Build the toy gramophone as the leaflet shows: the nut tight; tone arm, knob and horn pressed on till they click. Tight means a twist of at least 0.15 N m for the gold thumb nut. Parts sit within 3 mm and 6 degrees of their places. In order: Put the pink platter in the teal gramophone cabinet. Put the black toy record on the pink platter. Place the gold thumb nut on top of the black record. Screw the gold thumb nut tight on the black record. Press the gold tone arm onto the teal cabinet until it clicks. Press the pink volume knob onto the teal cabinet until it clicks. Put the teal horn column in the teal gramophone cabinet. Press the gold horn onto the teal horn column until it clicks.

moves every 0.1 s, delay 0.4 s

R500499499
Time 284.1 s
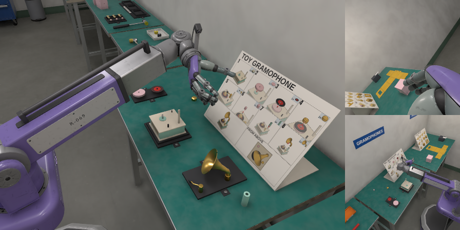C538 R534599409584521450448510415093t515490622i521603619m504605623r487605619l472601598e487595443

hold
Ri501500500r500493502l500498501
Ri502500500m501500500r500464501l501481507
Rm502500500r501442485l504457503
Rm502500500r503441464l509441481
Ri501500500r504464462l509454467
Rr503486474l506477471
Rr501496489l503494489
Rr500499495l501499498
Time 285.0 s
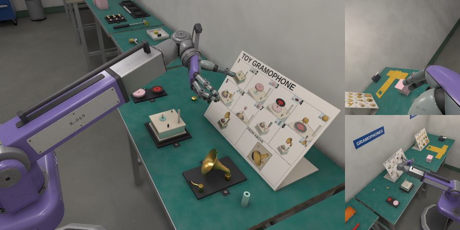C538 R534599409584521450448510415093t515490622i523603619m505605623r487556614l474568605e487595443

R499498498l501499498
R499494498e499495500
R500488499l501500498e500488500
R500483499r500500499e500483500
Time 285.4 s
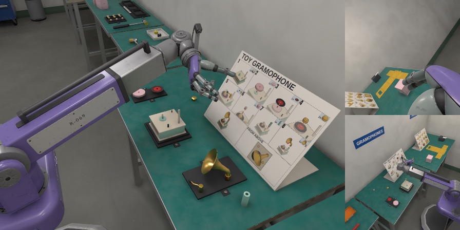C538 R534599409584521450448510415093t515490622i524603619m506605623r491532581l481533574e487595443

R500478499l501500499e500479501
R499473499e500474500
R499469499e500471500
R500476498e500477500
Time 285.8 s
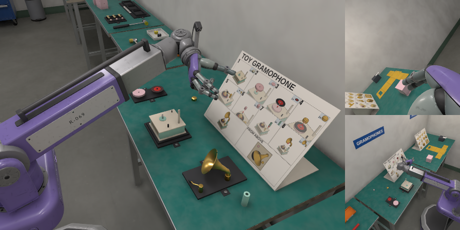C538 R534596409584521450448510415093t515490622i524603619m506605623r491532579l481532571e487591443

R500477498e500478500
R500477499e500477500
R499474499e500475500
R499474499e500475500
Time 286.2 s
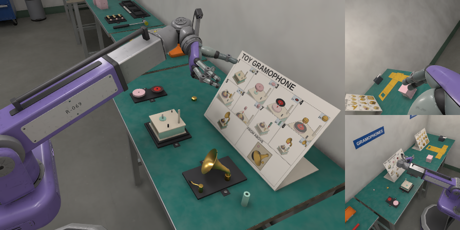C538 R534586409584521450448510415093t515490622i524603619m506605623r491532579l481532571e487581443

R500475498e500476500
R500475499e501476500
R500476499e500476500
R499474499e500475500
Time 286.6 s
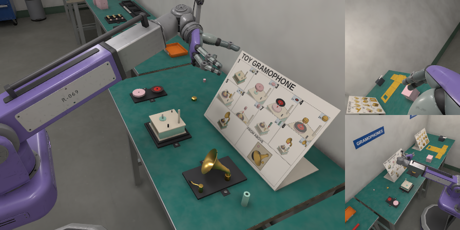C538 R534577409584521450448510415093t515490622i524603619m506605623r491532579l481532571e487571443

R499475498e500476500
R500475498e500476500
R500476498e500477500
R500478499e501479500
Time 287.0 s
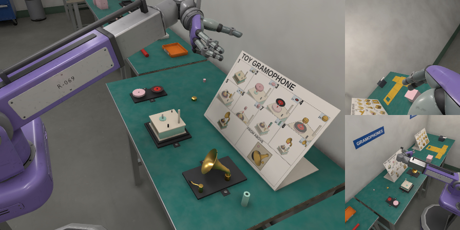C538 R534567409584521450448510415093t515490622i524603619m506605623r491532579l481532571e487562443

R499479499e500479500
R499478499e500478500
R500478498e500478500
R500483498e500483500
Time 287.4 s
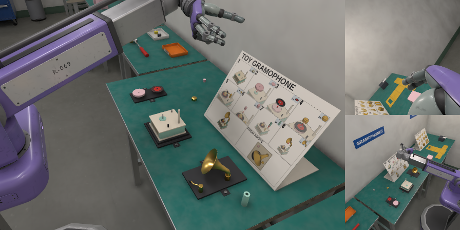C538 R534557409584521450448510415093t515490622i524603619m506605623r491532579l481532571e487552443

R500489499
R499495499
hold
hold
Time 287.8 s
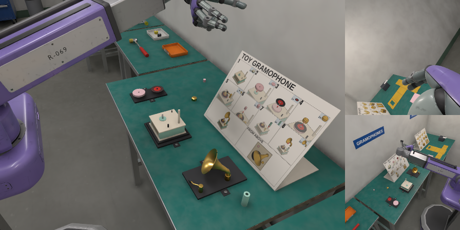C538 R534549409584521450448510415093t515490622i524603619m506605623r491532579l481532571e487544443

hold
B499500500
B492504500
B479511500
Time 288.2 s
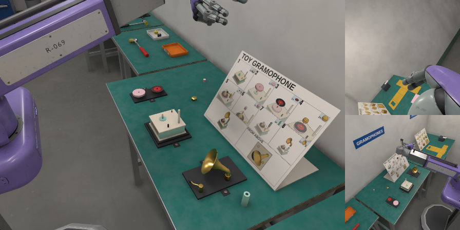C538 R534547409584521450448510415093t515490622i524603619m506605623r491532579l481532571e487543443

B466518499
B456523499
B451525499
B453524499
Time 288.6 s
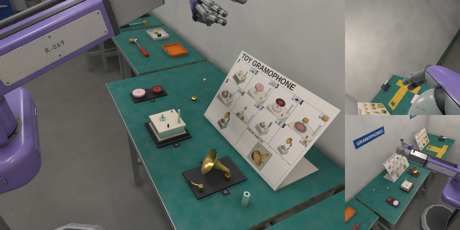C538 R531548409584521450448510415093t515490622i524603619m506605623r491532579l481532571e483543443

B463520500
B474514500
R503500499
hold
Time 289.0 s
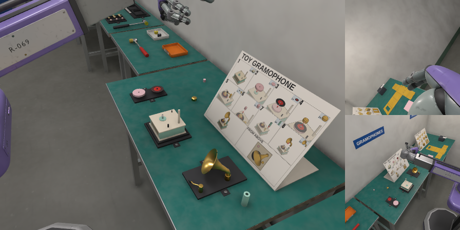C538 R508547410584521450447510416093t515490622i524603619m506605623r491532579l481532571e462543444

hold
hold
hold
hold
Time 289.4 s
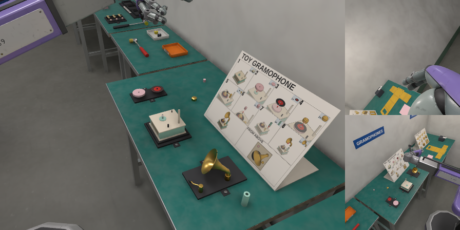C538 R502547410584521450447510416093t515490622i524603619m506605623r491532579l481532571e455543444

hold
hold
R501501499499499500500
R504504501497497499500
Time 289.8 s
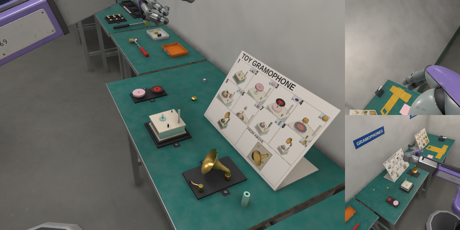C538 R502547411584521450447510416093t515490622i524603619m506605623r491532579l481532571e455543444

R508509504494494499500
R512515508491491498500
R516520512488487498500
R519526516485484498500
R519533522482481499500
R518541529479477500500
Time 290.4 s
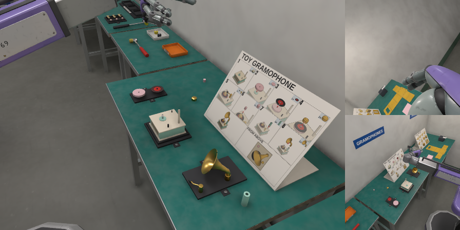C538 R504550412587517454452505412093t515490622i524603619m506605623r491532579l481532571e454549445

R515549536477473502500
R511558542476470505500
R504570548474467508500
R495582556471463511500
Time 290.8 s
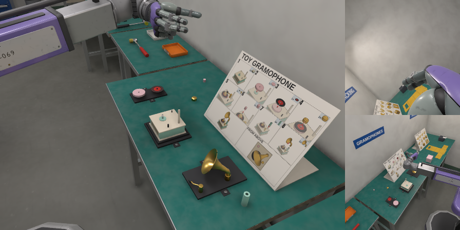C538 R512561420596507471473486405093t515490622i524603619m506605623r491532579l481532571e451569444

R483593566467458515500
R470599573463455519500
R457593573461455520500
R448580569461456518500
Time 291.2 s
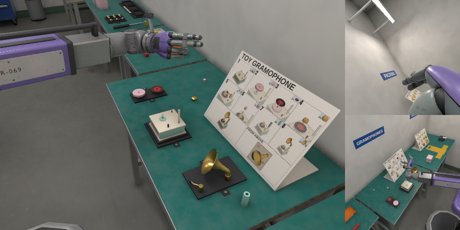C538 R516586440599511509513453413093t515490622i524603619m506605623r491532579l481532571e443595441

R444563561463458515500
R443546555465459511500
R444530547467461506500
R446521538470463503500
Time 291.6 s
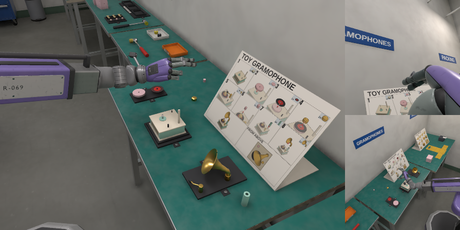C538 R503624470575547547564431467093t515490622i524603619m506605623r491532579l481532571e430613436

R449516528473467502500
R454513519476471502500
R460510513480475501500
R468507507485479500500
